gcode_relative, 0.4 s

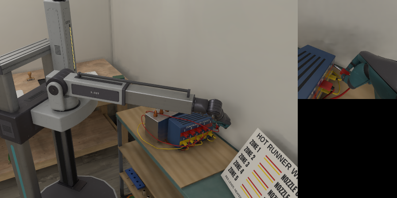R 832 272 985, -28 19 -94, 63 78 -3, 0, tips 18 38 122, 16 62 122, 7 32 70, -8 29 64, -17 31 57. Base. Camera 1029 -1101 1884, -35 80 -48, 91 41 1

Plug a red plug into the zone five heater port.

G91 G1 X0.7 Y-0.3 Z-9.7 A-0.5 B0.3 C0.5 S0.2
M100 (thumb) -1.2 0.0 0.0
